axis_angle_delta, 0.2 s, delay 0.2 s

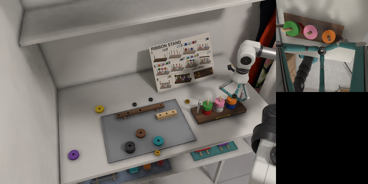R 259 -456 129, 0 0 -100, -89 -45 0, 22, tips 0 -17 166, 15 9 167, -15 9 167. Base. Camera 164 578 1133, 41 -59 -70, -85 -52 -7

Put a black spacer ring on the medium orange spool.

position: -0.8 -2.4 0.4; rotation: -0.94 0.35 0.00 0.4; gripper: 0.7; thumb: 0.0 0.5 -0.2; index: -0.7 -0.4 -0.3; middle: 0.8 -0.4 -0.3
base: 0.0 0.0 0.0
